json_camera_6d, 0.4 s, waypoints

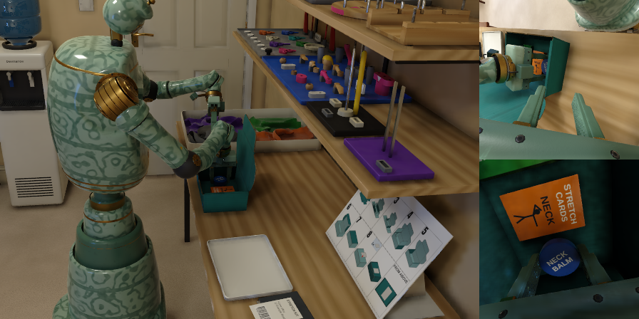R -76 79 1944, -6 86 51, -98 3 -18, 53. L -105 -126 2033, 2 97 -24, -10 24 97, 40. Base. Camera 1689, 4 -90 -43
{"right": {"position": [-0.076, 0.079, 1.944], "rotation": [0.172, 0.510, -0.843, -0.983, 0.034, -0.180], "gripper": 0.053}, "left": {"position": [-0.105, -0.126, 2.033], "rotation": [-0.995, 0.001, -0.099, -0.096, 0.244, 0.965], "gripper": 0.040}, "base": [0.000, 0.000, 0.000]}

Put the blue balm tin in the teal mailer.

{"right": {"position": [-0.077, 0.090, 1.951], "rotation": [0.173, 0.508, -0.844, -0.983, 0.041, -0.177], "gripper": 0.068}, "left": {"position": [-0.105, -0.126, 2.033], "rotation": [-0.995, 0.001, -0.099, -0.096, 0.244, 0.965], "gripper": 0.040}, "base": [0.000, 0.000, 0.000]}
